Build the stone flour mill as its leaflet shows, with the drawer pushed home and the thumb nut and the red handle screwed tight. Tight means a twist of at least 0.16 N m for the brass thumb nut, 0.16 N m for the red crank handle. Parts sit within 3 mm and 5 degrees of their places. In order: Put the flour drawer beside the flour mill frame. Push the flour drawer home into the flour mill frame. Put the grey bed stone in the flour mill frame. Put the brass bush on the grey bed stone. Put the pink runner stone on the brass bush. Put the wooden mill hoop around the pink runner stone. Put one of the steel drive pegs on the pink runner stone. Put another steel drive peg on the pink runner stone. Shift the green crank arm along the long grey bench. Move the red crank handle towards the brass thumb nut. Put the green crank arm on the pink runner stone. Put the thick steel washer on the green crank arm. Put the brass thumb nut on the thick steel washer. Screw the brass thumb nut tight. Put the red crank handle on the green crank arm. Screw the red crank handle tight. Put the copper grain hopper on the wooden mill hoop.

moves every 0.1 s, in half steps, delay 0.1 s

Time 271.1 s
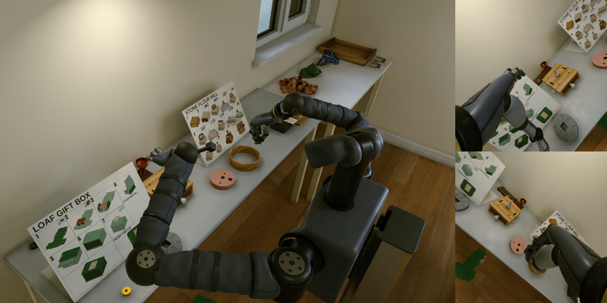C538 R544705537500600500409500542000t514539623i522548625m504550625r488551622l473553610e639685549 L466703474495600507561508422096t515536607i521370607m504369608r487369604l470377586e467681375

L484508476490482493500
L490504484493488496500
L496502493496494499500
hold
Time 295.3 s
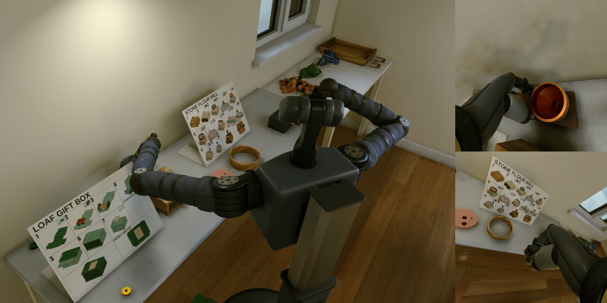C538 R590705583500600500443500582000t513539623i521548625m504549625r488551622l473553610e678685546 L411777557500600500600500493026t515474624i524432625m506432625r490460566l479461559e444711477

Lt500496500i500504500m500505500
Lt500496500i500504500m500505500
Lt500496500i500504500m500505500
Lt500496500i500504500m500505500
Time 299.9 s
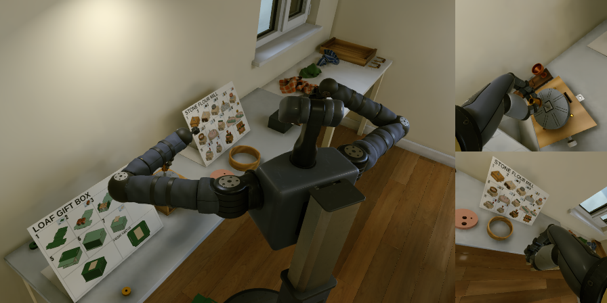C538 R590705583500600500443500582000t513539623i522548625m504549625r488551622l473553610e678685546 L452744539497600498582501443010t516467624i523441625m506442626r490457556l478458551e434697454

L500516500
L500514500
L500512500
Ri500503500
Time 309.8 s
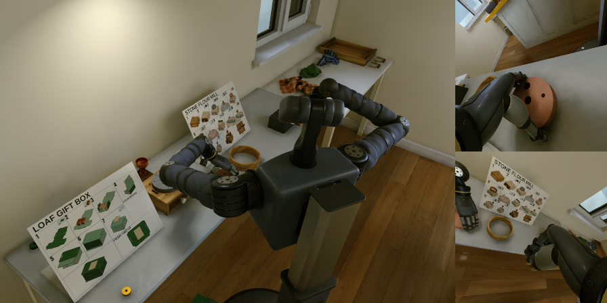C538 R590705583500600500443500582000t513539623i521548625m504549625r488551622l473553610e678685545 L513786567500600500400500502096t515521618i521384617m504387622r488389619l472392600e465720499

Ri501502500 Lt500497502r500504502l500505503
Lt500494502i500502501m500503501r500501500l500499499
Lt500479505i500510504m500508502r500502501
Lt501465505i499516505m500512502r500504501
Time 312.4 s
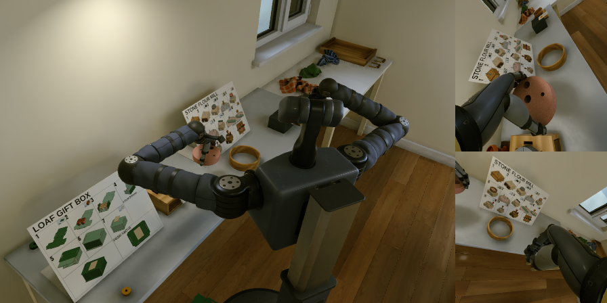C538 R590705583500600500443500582000t513539623i521548625m504549625r488551622l473553610e678685546 L493742557499600501476500403096t515512622i522385618m504385622r487389620l472393600e438694471

L444474472500432500500
L440480471498432499500t495470502m501520503r503512503
L436486470498430499500e493488481
L432490469500430500500e498490487
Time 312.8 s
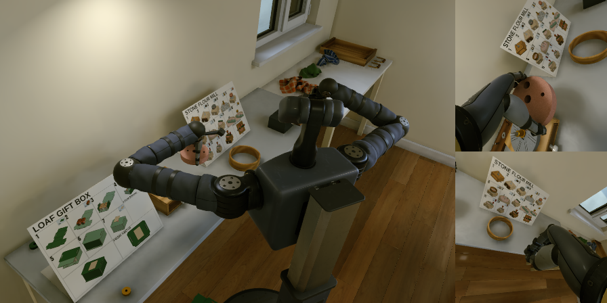C538 R590705583500600500443500582000t513539623i521548625m504549625r488551622l473553610e678685546 L481738552500600500526500403096t515512622i522385618m504385622r487389620l472393600e436692465

L431494466500430500500e495496484
L429498466498430499500e497500489
L429502466498430501500e501500498
L432504469498434501500t496471502i498520506
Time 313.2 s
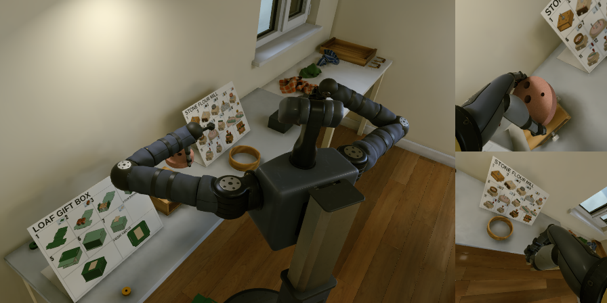C538 R590705583500600500443500582000t513539623i521548625m504549625r488551622l473553610e678685545 L464737544500600501575501434096t514512622i522385618m505385622r488389620l472393600e435691461

L440512469498440501500
L453518477498454499500
L469524484498470499500
L484522491498484501500
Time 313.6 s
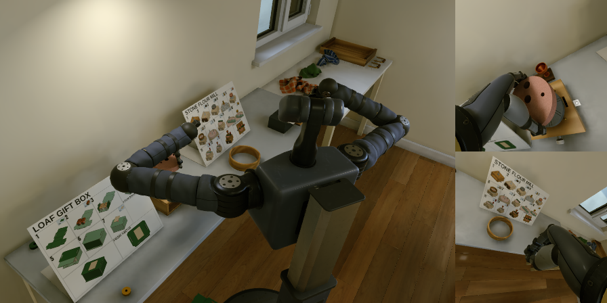C538 R590705583500600500443500582000t513539623i521548625m504549625r488551622l473553610e678684545 L453742540501600500593500463096t515512622i522385618m505385622r488389620l472393600e435693460

L495508496499494502500
Ri500503500
Lt496472502i497520506r503513503
hold
hold
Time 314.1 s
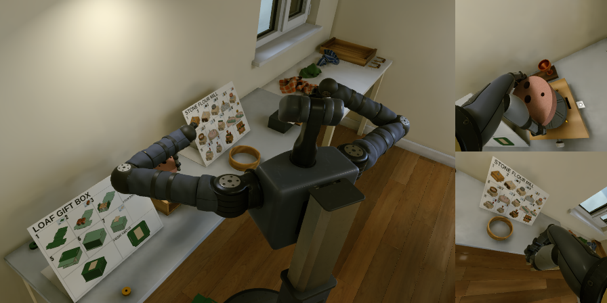C538 R590705583500600500443500582000t513539623i521548625m504549625r488551622l473553610e678684545 L452744539500600500594500465096t515512622i522385618m505385622r488389620l472393600e435694460

hold
hold
L502494499
Lt496473502i497521506m500521503
L502494499
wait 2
L502502499498498501500
L503510497496498501500
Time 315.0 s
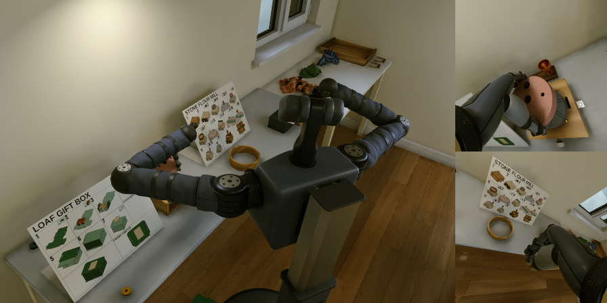C538 R590705583500600500443500582000t513539623i521548625m504549625r488551622l473553610e678684545 L453744539500600500594500466096t515513622i521385618m504386622r487389620l472393600e435694461

L502522499
L502528501498498499500t497473503r503513503e501508504
L501530498e501504504
L501524498
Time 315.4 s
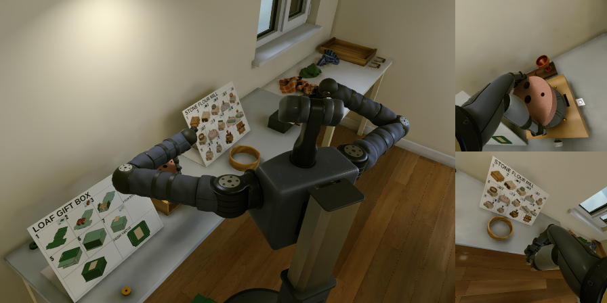C538 R590705583500600500443500582000t513539623i521548625m504549625r488551622l473553610e678685545 L453750539500600497594499467096t515513622i521385618m504386622r487390620l472393600e436695462

L500516500
L502512499
L502508499
L502506499
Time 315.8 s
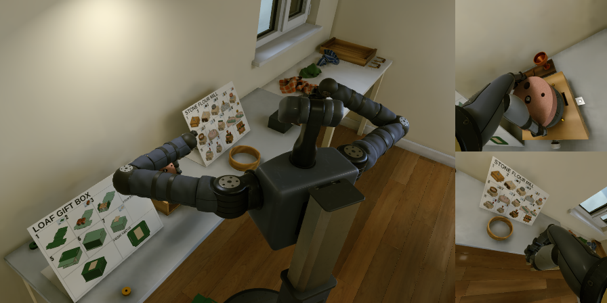C538 R590705583500600500443500582000t513539623i521548625m504549625r488551622l473553610e678685546 L453755539500600498594499467096t515514621i521386618m504387622r487390620l472393600e436697462

L501504498
Ri501503500
hold
hold
L502504499
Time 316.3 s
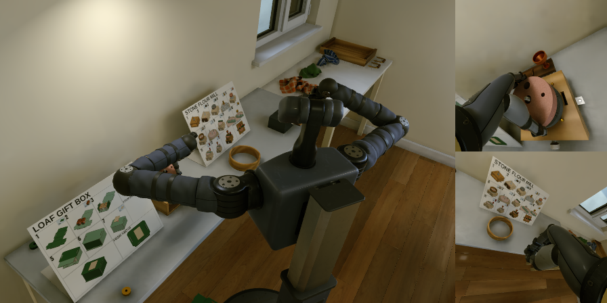C538 R590705583500600500443500582000t513539623i522548625m504549625r488551622l473553610e678685546 L453756539500600498594499467096t515514621i521386618m504387622r487390620l472393600e436698462

L502516499
L502522499
L502518499
L502508499
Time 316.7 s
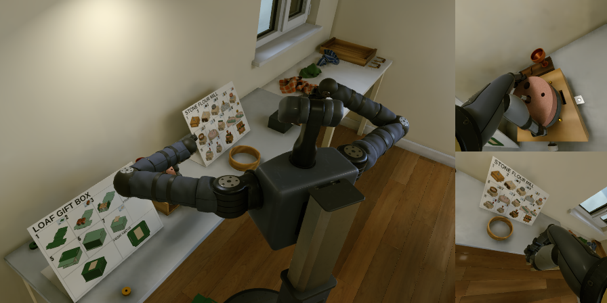C538 R590705583500600500443500582000t513539623i522548625m504549625r488551622l473553610e678685546 L453761539500600498594499467096t515514621i521386618m504387622r487390620l472393600e436700462

hold
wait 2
Ri500502500 L502502499t498486503i499510504m501510502r502506502
Lt501500500i500500501m500500501r500500501
Lt500502499i500499499m500499499r500498499l500499499
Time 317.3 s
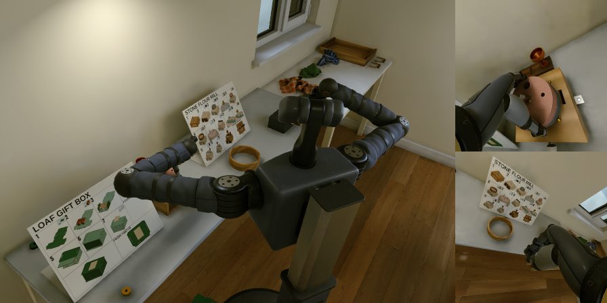C538 R590705583500600500443500582000t513539623i522548625m504549625r488551622l473553610e678685546 L453761539500600498594500467096t515514621i521385618m504386622r487390620l472393600e436700463

Lt500503498i500498498m500498498r500498498l500497498
Lt499503498i500498498m500497497r500497497l500495497
Lt499507497i500492494m500493494r501492494l500490491
Lt500510494i499491493r501492494
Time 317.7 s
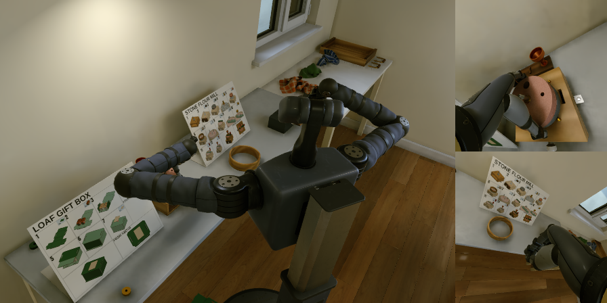C538 R590705583500600500443500582000t513539623i521548625m504549625r488551622l473553610e678685546 L453761539500600498594499467096t515518619i522382616m504383620r487387618l472389598e436700463

Lt504509495i499494495r500493495
Lt502505496i499500500m500499499l499496497
Lt499501499i500504504l499497497
L498490499i500504504m500501500
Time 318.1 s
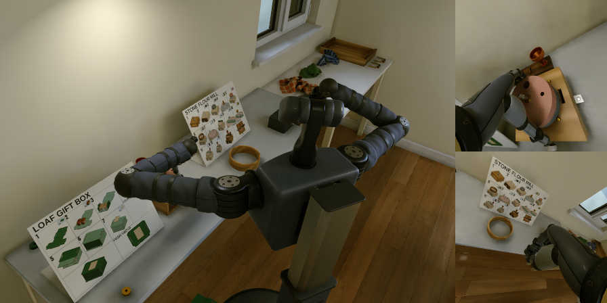C538 R590705583500600500443500582000t513539623i521548625m504549625r488551622l473553610e678685546 L453761539500600498594499467096t518527614i521375611m504377615r487378612l472383593e436700463

L498474499
L500456500
L500444500
L500434500e496466499
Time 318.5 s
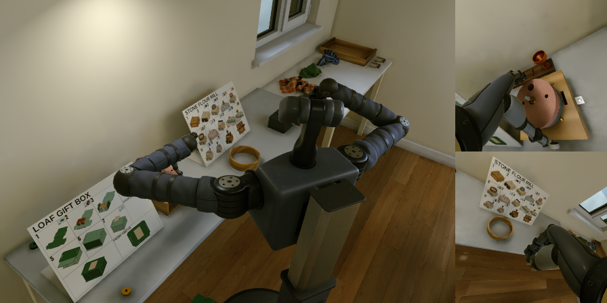C538 R590705583500600500443500582000t513539623i521548625m504549625r488551622l473553610e678685546 L453755539500600498594499467096t515528614i521379614m504378615r487378612l471382591e436698462

L500426500
L500428500
L500446500
L500468500
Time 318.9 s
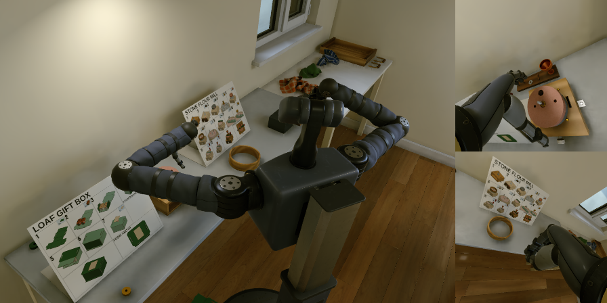C538 R590705583500600500443500582000t513539623i521548625m504549625r488551622l473553610e678685546 L453739539500600498594499467096t515528614i521379614m504378615r487378612l471382591e435691462

L500488500
Ri501503500
L500500500
hold
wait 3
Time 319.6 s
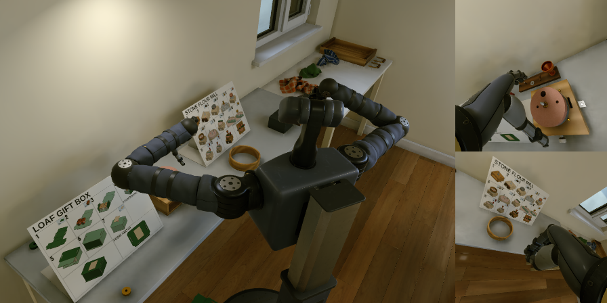C538 R590705583500600500443500582000t513539623i522548625m504549625r488551622l473553610e678685546 L453737539500600498594499467096t515528614i521379614m504378615r487378612l471382591e435691462

L498500501
hold
hold
hold
R486516512498506499500t501501500i501504501m500502501r500502500l500501500 L505482489500518500500
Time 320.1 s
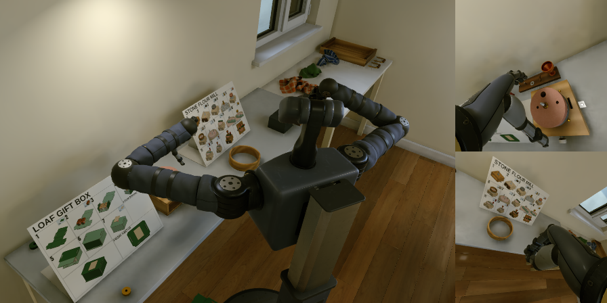C538 R590705583500600500443500582000t513539623i522548625m504549625r488551622l473553610e678685546 L453737539500600498594499467096t515528614i521379614m504378615r487378612l471382591e435691462

R471536527498512499500t501493501i501512502m499509501r500509500l498509501 L511460478502536501500
R455558538497518497500t501484501i501520502m499521503r500518500l498515500 L514440469502550501500
R443572549495524496500t501482501i500523501m500516500r500515500l500515500 L516430463501560498500
R434582557495528496500i499517499m500513499 L518424462501564498500
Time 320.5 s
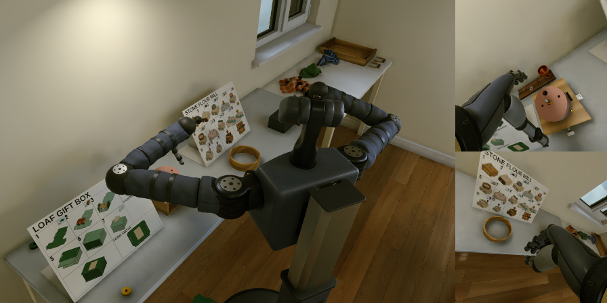C538 R583714589501600498451502587017t514530624i523560628m504563627r488563622l471564610e673687551 L455728534499600498581500442096t515528614i521379614m504378615r487378612l471382591e434688454

R431588562495530496500t500494500r500506500l501508499e423520554 L518424462502566499500
R431590562494530498500i499503499e414522549 L520426462502564499500
R433588563494530498500e409532543 L518430462501560498500
R433590563494530498500t500501500e407538536 L514442469501548498500
